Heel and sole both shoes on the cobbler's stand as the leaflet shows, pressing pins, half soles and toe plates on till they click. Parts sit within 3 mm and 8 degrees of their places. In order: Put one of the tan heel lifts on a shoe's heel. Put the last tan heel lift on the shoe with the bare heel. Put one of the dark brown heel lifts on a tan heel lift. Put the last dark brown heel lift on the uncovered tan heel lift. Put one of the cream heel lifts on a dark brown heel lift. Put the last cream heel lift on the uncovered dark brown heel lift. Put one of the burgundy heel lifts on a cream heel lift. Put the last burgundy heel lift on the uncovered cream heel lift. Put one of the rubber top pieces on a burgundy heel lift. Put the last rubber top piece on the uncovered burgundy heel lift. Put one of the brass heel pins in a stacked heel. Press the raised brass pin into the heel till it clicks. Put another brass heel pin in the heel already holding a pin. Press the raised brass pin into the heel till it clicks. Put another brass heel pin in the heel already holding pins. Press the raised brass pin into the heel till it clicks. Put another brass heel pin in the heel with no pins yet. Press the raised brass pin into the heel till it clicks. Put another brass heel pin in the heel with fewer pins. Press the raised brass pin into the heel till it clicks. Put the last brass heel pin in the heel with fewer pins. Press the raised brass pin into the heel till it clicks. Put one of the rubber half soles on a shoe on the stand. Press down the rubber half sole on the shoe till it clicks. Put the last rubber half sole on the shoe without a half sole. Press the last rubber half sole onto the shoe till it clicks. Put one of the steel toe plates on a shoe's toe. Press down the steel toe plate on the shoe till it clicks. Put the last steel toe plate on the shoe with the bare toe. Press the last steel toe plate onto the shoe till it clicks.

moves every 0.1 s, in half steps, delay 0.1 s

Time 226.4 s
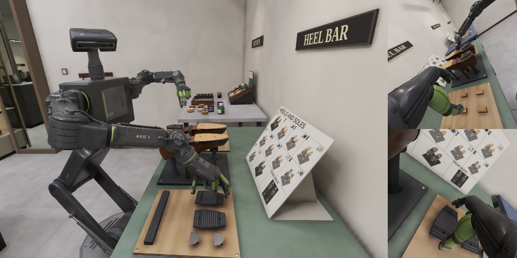C519 R510610401501600498598499483096t515489623i524606624m506605625r491540566l479539559e416542379 L481563550509594467476534591066t515494624i524412626m507413626r490459566l478461559e411529628

hold
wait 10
R498504499
R497512497
R497516497
R498516499
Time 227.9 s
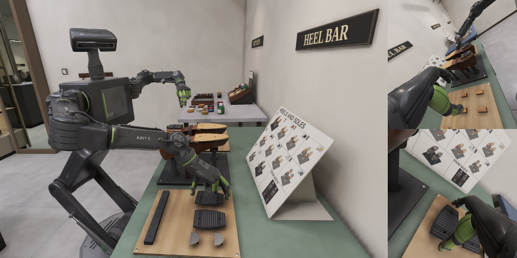C519 R509613400500600498598499482096t515488623i524606624m506606625r491540566l479539559e416543379 L481563551509594467476534591066t515494624i524412626m507413626r490459566l478461559e411529628

R498512499
R498506499
hold
hold
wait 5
Rt500511502i500489501m500490500
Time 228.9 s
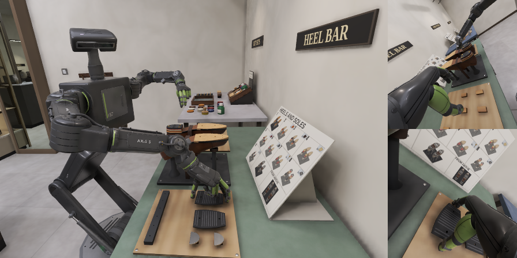C519 R510615400501600498598499483096t515488623i524606624m506606625r491540566l479539559e416544379 L481563550509594467476534591066t515494624i524412626m507413626r490459566l478461559e411529628

Rt500510502i500498500m500498500
Ri500499500m500498500
Rt500504501i500497501m500498500
Rt500507501i499491502m500493500r499500499l500500499
Rt501512502i499489502m500491500r500500497l500500497
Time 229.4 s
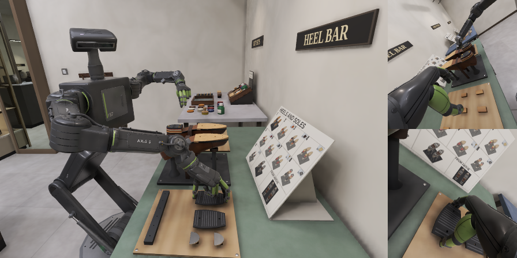C519 R510615400501600498598499482092t515494624i524602625m506602625r490540566l479539559e416544379 L481563550509594467476534591066t515494624i524412626m507413626r490459566l478461559e411529628

Rt501515502r500500497
Rr500500497l501500497
Rt500516502r500500497
Rr500500497l501501498
Rr500500497l500500498
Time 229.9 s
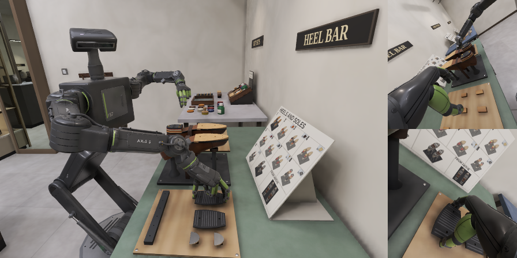C519 R510615400501600498598499482091t515494624i524600625m506600625r490540561l479540555e416544379 L481563550509594467476534591066t515494624i524412626m507413626r490459566l478461559e411529628

R498490499
R497470500r500501497l500500498
R498442506
R498416514e498458496
R498402524500498500500r499501499l500501499e498450499
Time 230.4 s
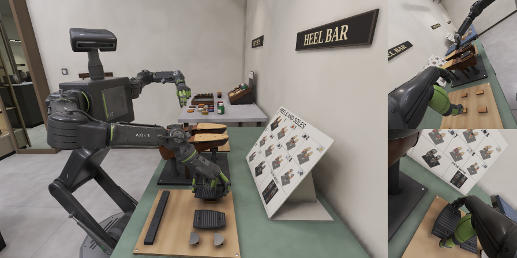C519 R509606401501600498598499482090t515494624i524600625m506600625r491541557l479540552e416542378 L481563550509594467476534591066t515494624i524412626m507413626r490459566l478461559e411529628

R499396533500496500500e503454503
R499396536e503452505
R501396540502498501500t501515502r500502499l500501499
R501402545500496503500
R502412557
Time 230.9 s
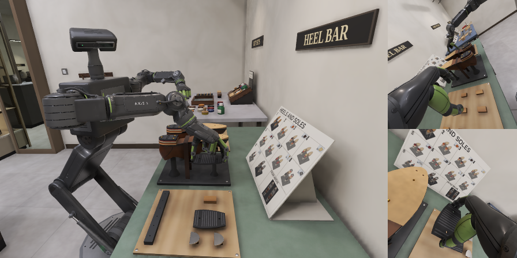C519 R510579411501600498599499485091t515494624i524600625m506600625r490542556l478541551e416529379 L481563550509594467476534591066t515494624i524412626m507413626r490459566l478461559e411529628

R502434572502496501500
R503460591502494501500
R503482596e542478540
R504494589500496500500e539480540
R502502572
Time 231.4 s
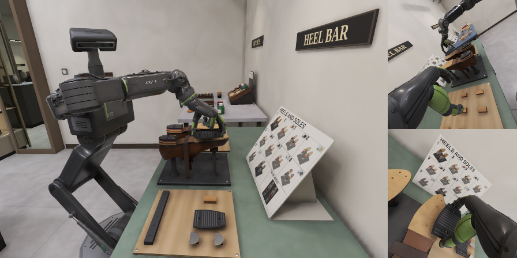C519 R511567435499600498599500489091t515494624i524600625m506600625r490543556l478542551e427520390 L481563551509594467476534591066t515494624i524412626m507413626r490459566l478461559e411529628

R500510547
R498514524502498501500
R498516509
R497512500
hold
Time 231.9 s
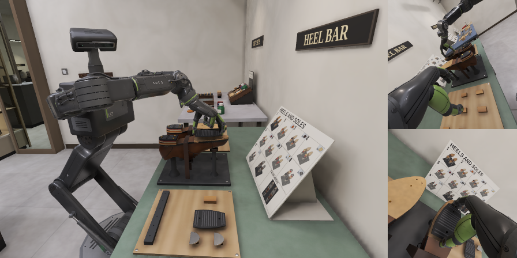C519 R512571443499600499600501490091t515494624i524600625m506600625r490543556l478542551e431521393 L481563550509594467477534591066t515494624i524412626m507413626r490459566l478461559e411529628

hold
R498498499
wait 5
R498498499500500497500t500513502i500494501m499494501
R500500497t500511502i500495501m499495501
R498502496501502498500t500510502m500496501
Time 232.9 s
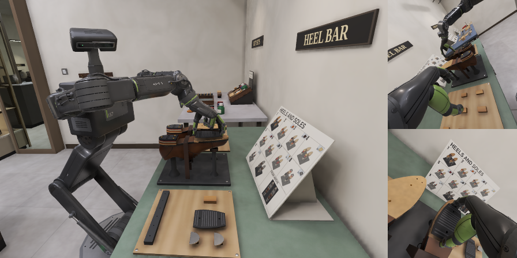C519 R512571443500600498600500491091t515494624i524600625m506600625r490543556l478542551e431521393 L481563551509594467476534591066t515494624i524412626m507413626r490459566l478461559e411529628

R497502497t500509501i500496501
Rt500508501m500496500r500500501l500500501
R497500500
Rm500496500
Rt500507501r500500501l501499501
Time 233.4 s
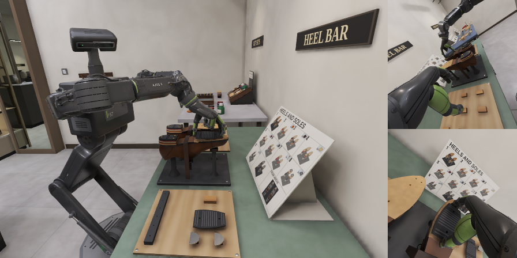C519 R512572442500600499599500490091t515494624i524600625m506600625r490543557l478542551e430522392 L481563551509594467476534591066t515494624i524412626m507413626r490459566l478461559e411529628

hold
Rm500497500r500499501
Rt500504501i500498501m500498501
Rt500501500i500501500m500500501r500500499l500501500
Rt500498500i500502500m500502500r500501499
Rt500497500i500501500m500504500
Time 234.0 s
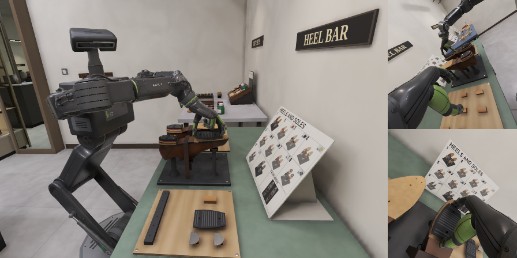C519 R512572443500600499599499490093t515493624i524601625m506601626r490542557l478541552e431522392 L481563551509594467477534591066t515494624i524412626m507413626r490459566l478461559e411529628

Rt500494499i500504499m500506499r500500502l500499501
Rm500506500l500498503
Rt500498499r500497504l500500503
Rm501502500r500499503l501499505
Rt500501500
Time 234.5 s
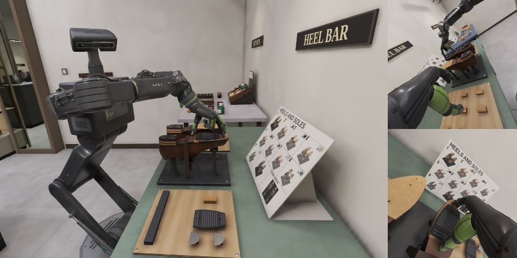C519 R512572443500600499599500490096t515487623i524606624m506608625r490541561l478540556e431522392 L481563551509594467476534591066t515494624i524412626m507413626r490459566l478461559e411529628

Rr500500502
R497490497r500500502l500500501
R494480498m500499500l500500501
R483478499r500500502
R465486502m500498500
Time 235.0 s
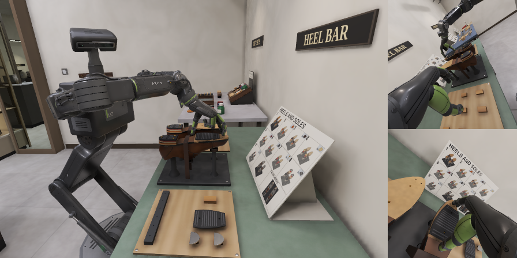C519 R511569442500600499599500490096t515488623i524606624m507608625r490541564l479539559e430521392 L481563551509594467476534591066t515494624i524412626m507413626r490459566l478461559e411529628

R451494503498498499500r500500502
R441496505e475490480
R445498504e477488484
R460500501499500502500
R479500501r500499500
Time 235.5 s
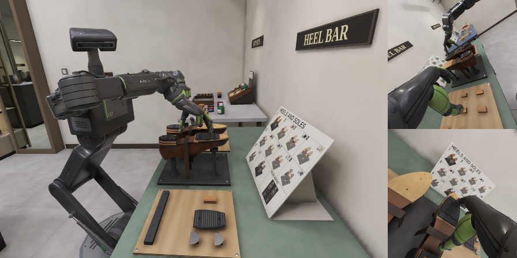C519 R498569443501600498600499491096t515488623i524606624m507606625r490541566l479539559e424519387 L481563551509594467477534591066t515494624i524412626m507413626r490459566l478461559e411529628

R492498501
hold
hold
hold
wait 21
R498504499
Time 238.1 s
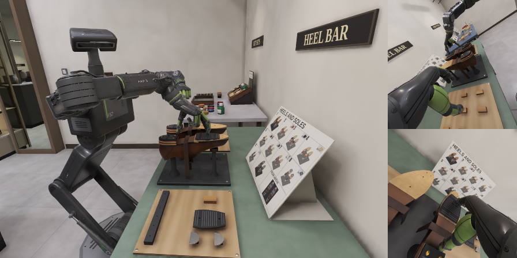C519 R497569444500600498600500491096t515488623i524606624m507606625r490540566l479539559e423518387 L481563551509594467476534591066t515494624i524412626m507413626r490459566l478461559e411529628

R498510499
R498514499
R497514497
R497512497
R497516497
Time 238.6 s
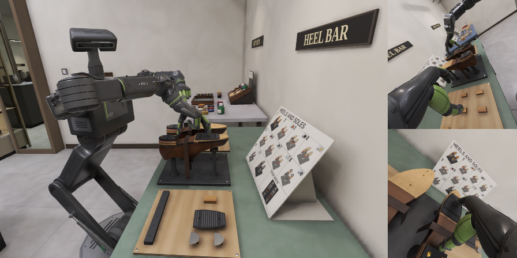C519 R497571444501600498600499491096t515488623i524606624m507607625r490540566l479539559e424520386 L481563551509594467477534591066t515494624i524412626m507413626r490459566l478461559e411529628

Rm499500501
hold
R500512497
Rm499499501
hold
R500510497m500499502
R498496496
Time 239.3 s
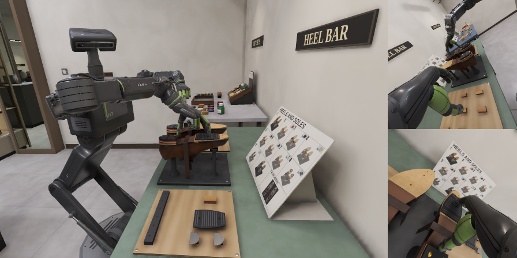C519 R497571444503600497600497491096t515488623i524606624m506607625r490540566l479539559e424520386 L481563551509594467477534591066t515494624i524412626m507413626r490459566l478461559e411529628

R501482493
R504474480
R505474463m500500499
R507484435
R510492412e460506470
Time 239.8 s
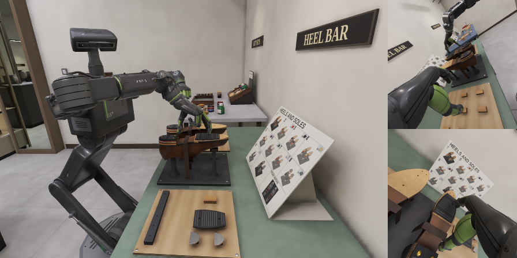C519 R498567438500600497600499491096t515488623i524606624m506606626r490540566l479539559e422519385 L481563551509594467476534591066t515494624i524412626m507413626r490459566l478461559e411529628

R512504398e459514468
R513512397e462520471
R514530402e466524475
R512546408
R508560415
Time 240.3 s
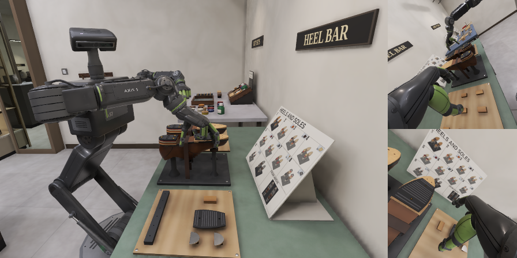C519 R502572412500600498600500491096t515488623i524606624m506606625r490540566l479539559e412523377 L481563550509594467477534591066t515494624i524412626m507413626r490459566l478461559e411529628

R508564421500500497500
R508566421
R508568421
R510568422
R509568424e501528498
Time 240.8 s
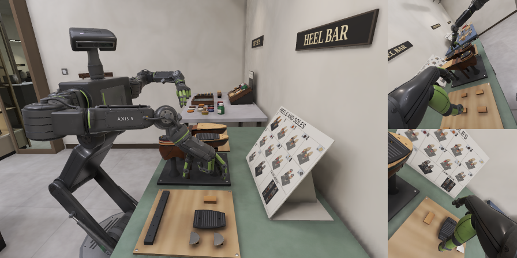C519 R506592388501600498600499491096t515488623i524606624m506606625r490540566l479539559e407535373 L481563550509594467476534591066t515494624i524412626m507413626r490459566l478461559e411529628

R508566431e506528502
R505562444e507528504
R503554466e509522505
R500538484e507518504
R498526496
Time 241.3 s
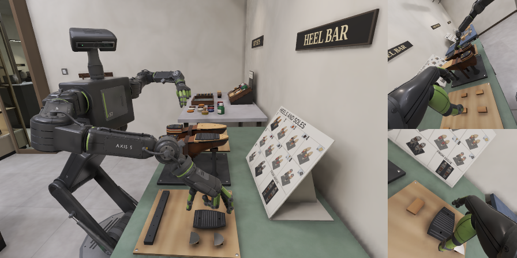C519 R507607376501600498600499491096t515488623i524606624m506606625r490540566l479539559e408541374 L481563550509594467476534591066t515494624i524412626m507413626r490459566l478461559e411529628

R500518500
R500506500
hold
R497498500
hold
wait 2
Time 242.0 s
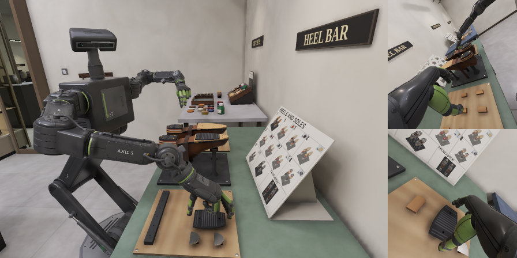C519 R507610375501600498600499491096t515488623i524606624m506606625r490540566l479539559e409543375 L481563550509594467476534591066t515494624i524412626m507413626r490459566l478461559e411529628

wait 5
R498504499
R498512499
R500516500
R500516500
R497512500
R497506500
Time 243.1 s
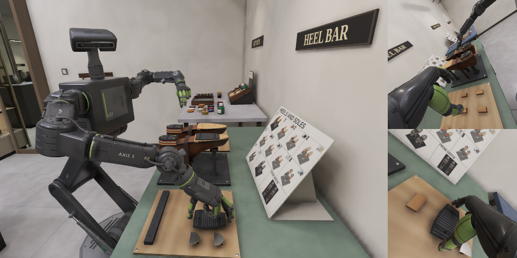C519 R508614375501600498600499491096t515488623i524606624m506606625r490540566l479539559e410545375 L481563550509594467476534591066t515494624i524412626m507413626r490459566l478461559e411529628

R498502499
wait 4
R497498500
hold
hold
hold
Rt500511502i500493501m500489500
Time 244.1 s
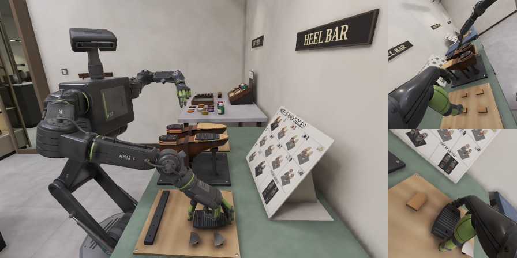C519 R508615375501600498600499491096t515488623i524606624m506606625r490540566l479539559e410545375 L481563550509594467476534591066t515494624i524412626m507413626r490459566l478461559e411529628

hold
Ri500493500m500496500
Rt500505501i500499500
Rt500511502i500497501m500497500r500501499l500500499
Rt501516502i499494502m500493500r500500497l500500497
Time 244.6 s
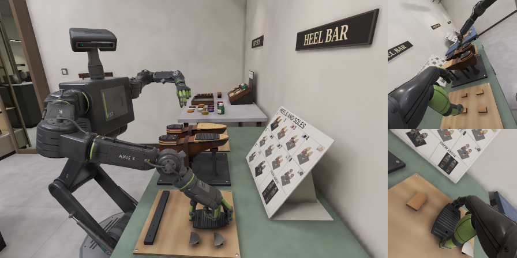C519 R508615375501600498600499491092t515493624i524600625m506601625r490540566l479539559e410545375 L481563550509594467476534591066t515494624i524412626m507413626r490459566l478461559e411529628

Ri499492502l501500497
Rm500492501r500500497
Rt500514502r500500497l501501498
Rl500500498
Rr500500497l500500498
